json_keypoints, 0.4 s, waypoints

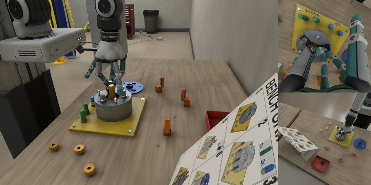R 389 -102 113, -8 -8 -99, 53 84 -11, 8, tips 0 -11 146, 100 -32 140, 6 9 146, -8 10 147, -89 -29 145. Base. Camera 626 -697 392, -19 87 -46, 98 20 -4
{"arm": {"points": [398.7, -92.9, 232.5, 381.9, -114.0, 114.8, 396.7, -90.7, 111.7], "thumb": [0.0, -11.3, 145.6], "index": [99.6, -32.2, 140.3], "middle": [6.4, 9.5, 145.6], "ring": [-8.0, 10.2, 146.6], "little": [-89.0, -29.3, 144.8]}, "base": [0.0, 0.0, 0.000]}

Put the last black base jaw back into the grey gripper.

{"arm": {"points": [398.4, -94.8, 230.9, 387.8, -110.0, 111.9, 398.5, -93.2, 110.5], "thumb": [-1.0, 2.8, 136.6], "index": [99.6, -32.2, 140.5], "middle": [-3.6, 2.5, 138.6], "ring": [4.0, -4.8, 134.6], "little": [-89.1, -29.4, 144.7]}, "base": [-0.2, -0.3, 0.000]}
